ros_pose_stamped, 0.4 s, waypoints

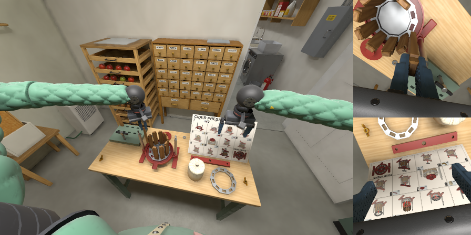R 568 -189 353, 0 0 -100, 0 100 0, 110. L 561 276 316, 0 0 -100, -47 88 0, 11. Camera 145 16 801, 73 13 -67, 17 -99 0
right_pose: {position: {x: 0.5677, y: -0.1890, z: 0.3531}, orientation: {x: 0.000, y: -1.000, z: 0.001, w: 0.001}}
right_gripper: {position: 0.1100}
left_pose: {position: {x: 0.5606, y: 0.2760, z: 0.3162}, orientation: {x: 0.242, y: -0.970, z: 0.000, w: 0.001}}
left_gripper: {position: 0.0110}

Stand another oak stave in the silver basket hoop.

right_pose: {position: {x: 0.5679, y: -0.1895, z: 0.3531}, orientation: {x: 0.000, y: -1.000, z: 0.001, w: 0.001}}
left_pose: {position: {x: 0.5609, y: 0.2757, z: 0.2301}, orientation: {x: 0.169, y: -0.986, z: 0.000, w: 0.000}}
left_gripper: {position: 0.0000}
